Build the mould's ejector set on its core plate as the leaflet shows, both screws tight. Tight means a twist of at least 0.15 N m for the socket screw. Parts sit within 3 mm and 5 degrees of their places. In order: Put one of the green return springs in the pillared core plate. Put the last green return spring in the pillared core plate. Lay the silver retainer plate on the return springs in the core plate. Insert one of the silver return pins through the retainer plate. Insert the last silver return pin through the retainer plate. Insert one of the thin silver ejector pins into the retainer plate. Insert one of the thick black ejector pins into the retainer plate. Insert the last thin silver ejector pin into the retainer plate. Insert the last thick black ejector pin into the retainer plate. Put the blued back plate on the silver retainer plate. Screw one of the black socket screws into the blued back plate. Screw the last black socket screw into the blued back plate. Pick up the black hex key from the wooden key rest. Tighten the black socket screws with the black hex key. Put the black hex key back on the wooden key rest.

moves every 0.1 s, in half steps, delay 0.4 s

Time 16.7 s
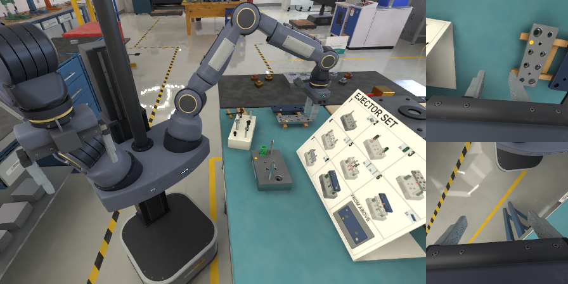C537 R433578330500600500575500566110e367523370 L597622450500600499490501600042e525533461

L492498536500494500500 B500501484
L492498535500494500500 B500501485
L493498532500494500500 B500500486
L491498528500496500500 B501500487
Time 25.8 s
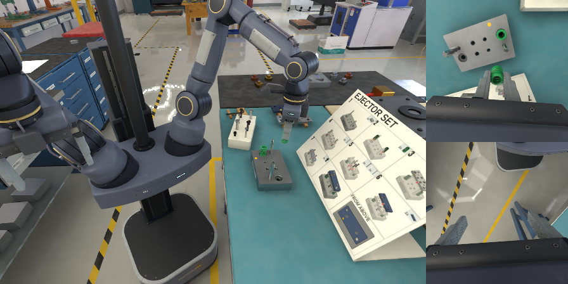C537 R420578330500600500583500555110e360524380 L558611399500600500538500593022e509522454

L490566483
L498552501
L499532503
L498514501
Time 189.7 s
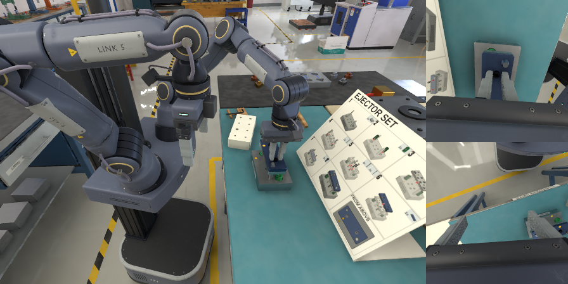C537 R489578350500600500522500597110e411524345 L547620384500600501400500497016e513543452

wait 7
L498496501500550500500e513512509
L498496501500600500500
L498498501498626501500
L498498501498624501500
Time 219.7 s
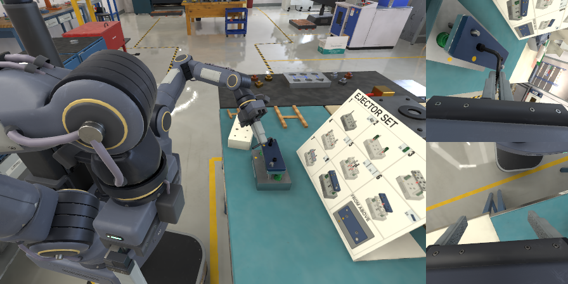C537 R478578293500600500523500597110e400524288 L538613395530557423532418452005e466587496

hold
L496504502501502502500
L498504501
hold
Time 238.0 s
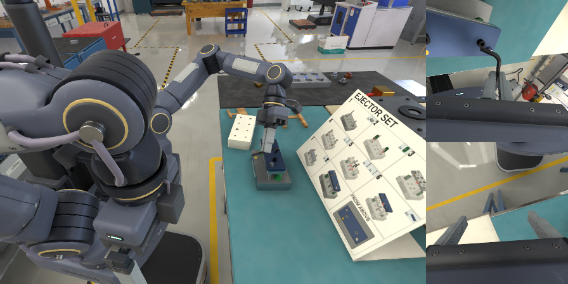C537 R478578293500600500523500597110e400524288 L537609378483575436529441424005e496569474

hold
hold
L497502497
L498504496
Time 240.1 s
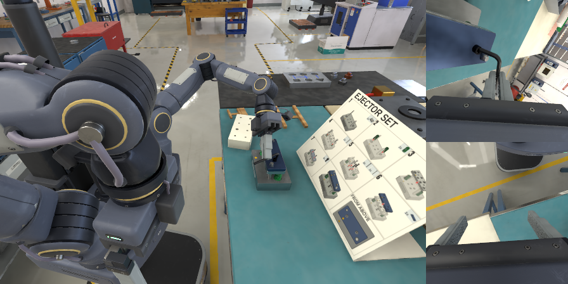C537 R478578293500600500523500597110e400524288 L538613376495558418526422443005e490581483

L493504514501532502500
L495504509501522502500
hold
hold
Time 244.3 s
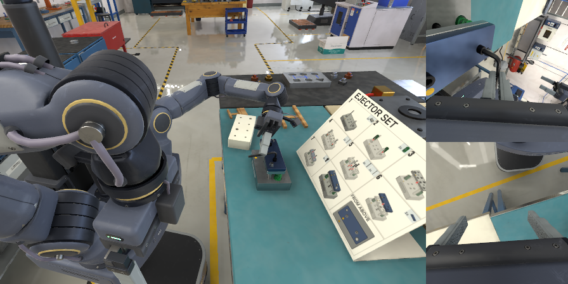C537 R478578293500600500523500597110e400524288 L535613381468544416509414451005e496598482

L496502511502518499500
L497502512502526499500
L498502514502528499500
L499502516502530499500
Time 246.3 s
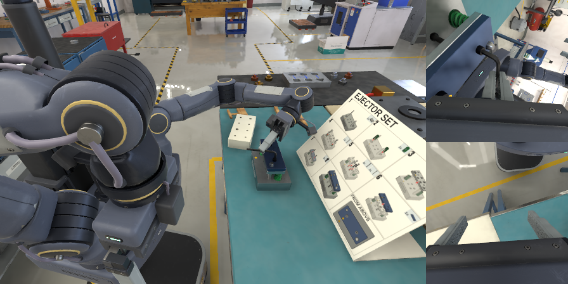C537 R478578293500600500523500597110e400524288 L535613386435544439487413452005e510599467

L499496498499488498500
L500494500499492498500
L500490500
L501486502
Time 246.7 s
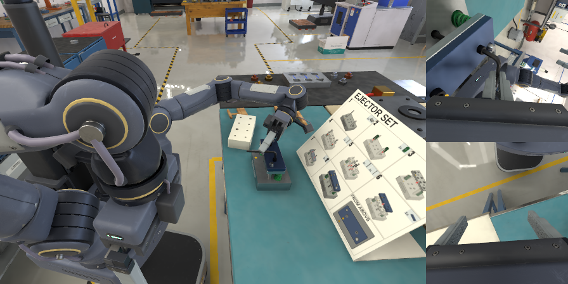C537 R478578294500600500523500597110e400524288 L535614385442545432492414450005e507599471

L501482502
L498482501
hold
hold
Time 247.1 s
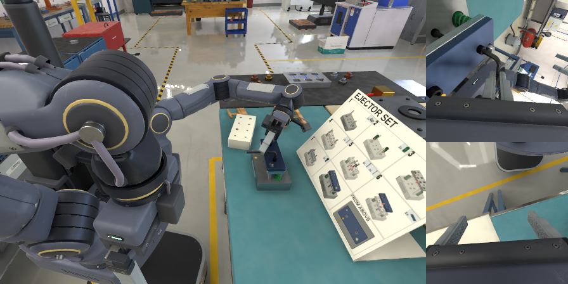C537 R478578293500600500523500597110e400524288 L535613384446545429495414449005e505598473

hold
L497494512505498498500
L495488528512496497500
L492492561523494492500
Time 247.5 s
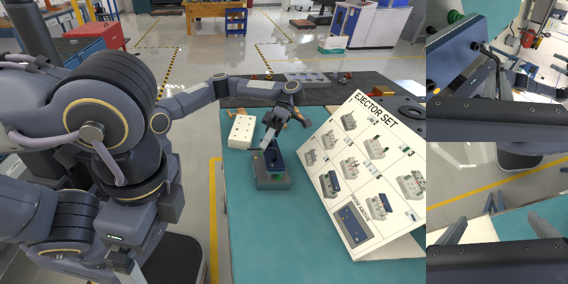C537 R478578293500600500523500597110e400524288 L535610384447545429494414450005e505597473

L489500586533492490500e456450533
L486504605541490488500
L486506610545488488500
L490506612546488490500
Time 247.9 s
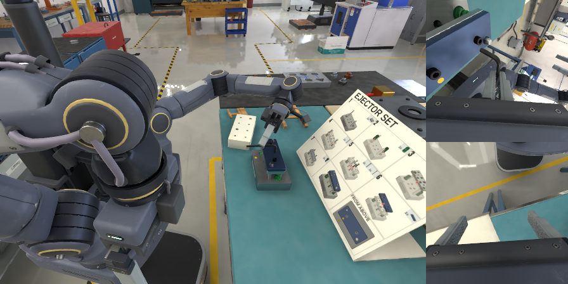C537 R478578293500600500523500597110e400524288 L534609388448550430494417445005e504594475

L493504615548490494500
L493504615547490496500
L492504618548490498500
L489504621547488501500
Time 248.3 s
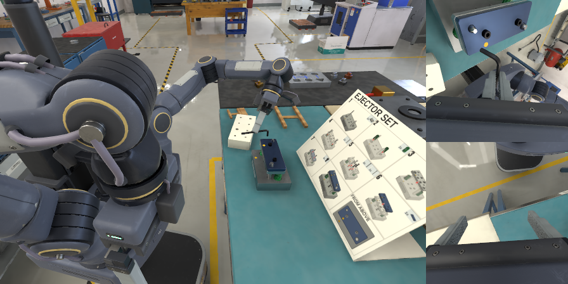C537 R478578294500600500523500597110e400524288 L532610410459572445493437423005e492582482

L488502624547488503500e467462500
L484502619546490503500e470456492
L483502618545490508500e475448483
L485508617546488510500e484446474
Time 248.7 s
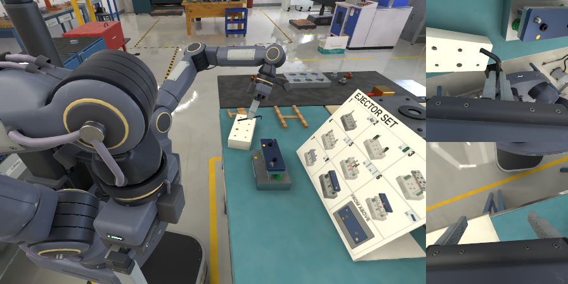C537 R478578293500600500523500597110e400524288 L531611434464588468498465406005e482570484

L488516613544488511500e496462477
L490534608541490512500e507478481
L487550602538492511500e515494489
L486564594536492512500
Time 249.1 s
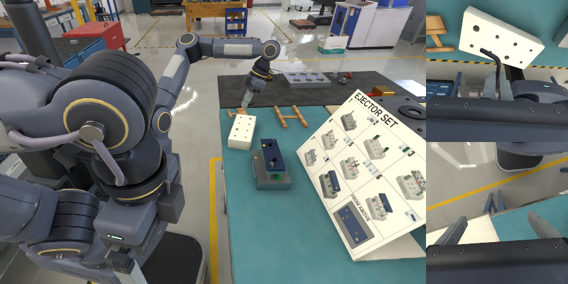C537 R478578294500600500523500597110e400524288 L528612459462592494507496400005e475560482

L484572584533492514500
L489578562523494512500
L492580541516496506500
L496566520508500503500
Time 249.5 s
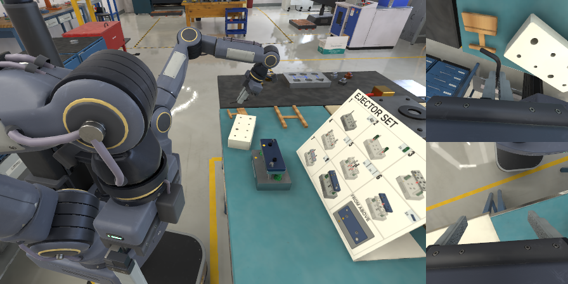C537 R478578294500600500523500597110e400524288 L526620481454587516514525404005e476555479

L497542503
L499524498
L497512499e499512507
L496508502
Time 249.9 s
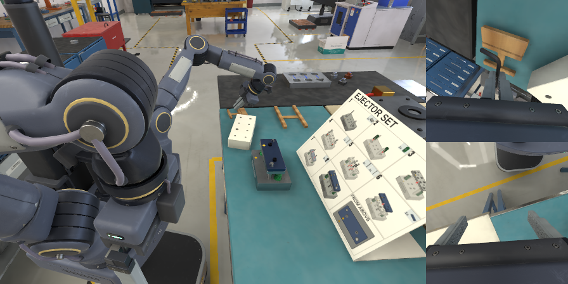C537 R478578294500600500523500597110e400524288 L524636493447580527516541410005e481562481

L496506502
hold
L499500498
hold
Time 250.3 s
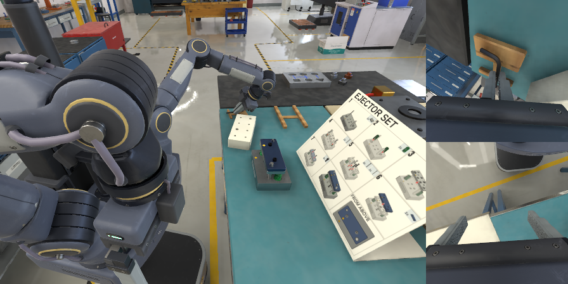C537 R478578294500600500523500597110e400524288 L524641493447580527515541410005e482566482

hold
L497498499500500500514
L497498499500500500508
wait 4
L499496498
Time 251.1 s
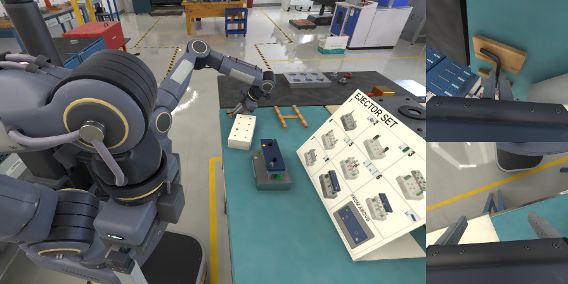C537 R478578294500600500523500597110e400524288 L524642493447580527515541410005e482567483

L503488497
L506476495
L506464493499500498500
L502454490497500493500
L497436484490500478500
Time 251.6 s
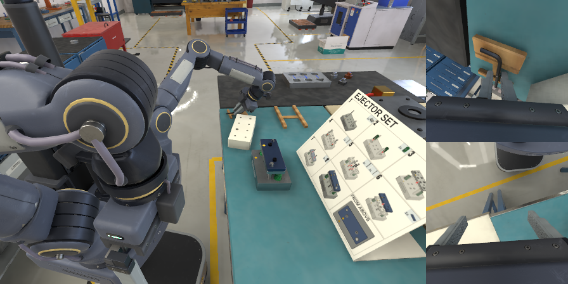C537 R478578294500600500523500597110e400524288 L524642493446580527515541410013e482567483

L490420478481500463540e412426496
L485406476477498454540e387416488
L484404479477498454540e390418475
L489420485484500470540e425440470
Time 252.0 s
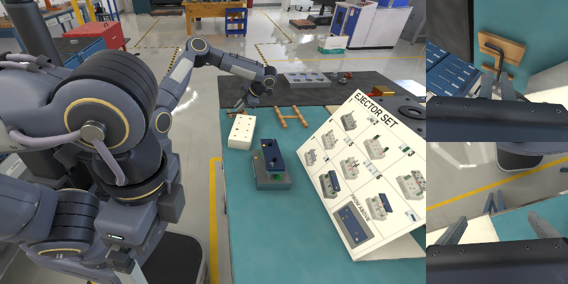C537 R478578294500600500523500597110e400524288 L525635492448581527516540410013e481563481

L492442493492500486500e461464478
L497472497e489488490
Le497496497
L497498499500500500500
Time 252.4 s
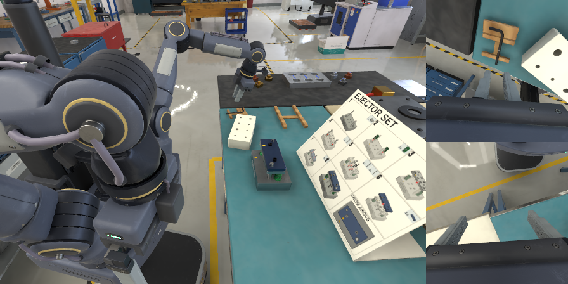C537 R478578294500600500523500597110e400524288 L523618488474595514525521405029e462547478

hold
hold
hold
hold
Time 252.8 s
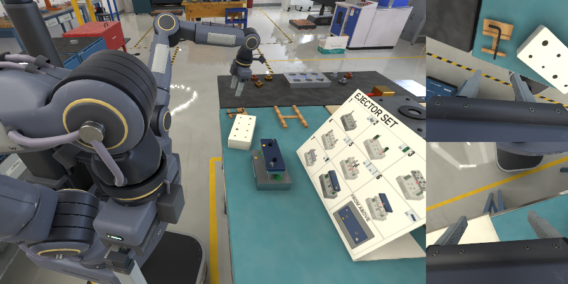C537 R478578294500600500523500597110e400524288 L522610487480597510526515405054e457542475

hold
hold
hold
hold
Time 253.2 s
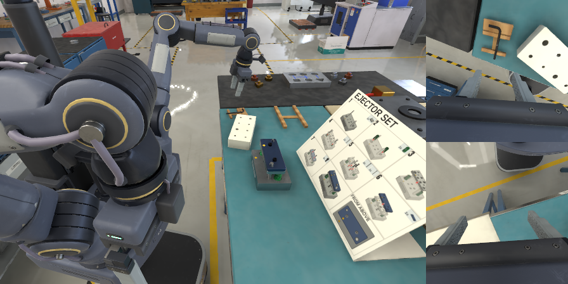C537 R478578294500600500523500597110e400524288 L522610487480597510526516405054e457542475

hold
hold
hold
hold
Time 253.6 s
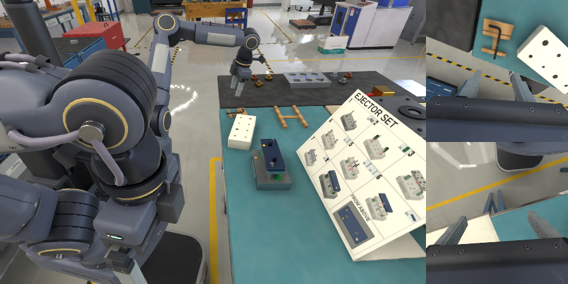C537 R478578294500600500523500597110e400524288 L522610487480597510526516405054e457542475

done
